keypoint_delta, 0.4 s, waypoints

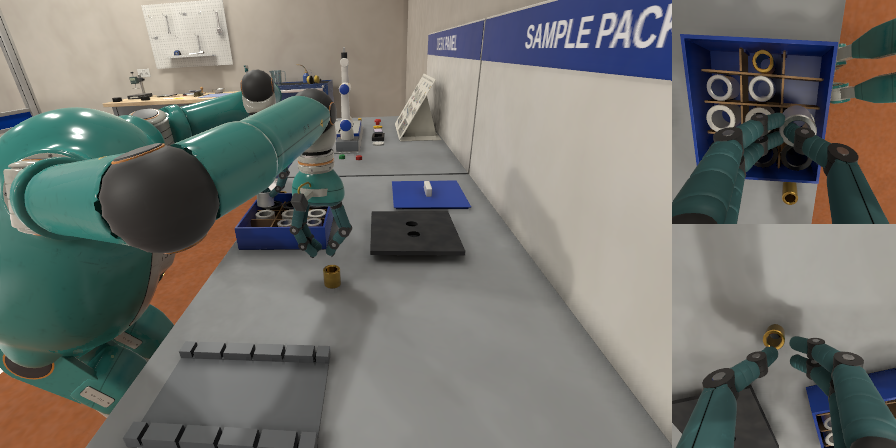R -42 318 567, 0 100 0, -95 0 30, 12, tips 0 -15 146, 12 14 147, -12 14 147. L -173 293 812, 2 99 -15, -100 3 8, 0, tips 0 8 144, 12 -7 146, -12 -6 146. Base. Camera 1247, -2 43 90, 100 5 0

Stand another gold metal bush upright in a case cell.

R500500500505499497496499500t500499500i500500500m500499500 L484501470496498492504498492t500478488i500519490m500517491 B500500500
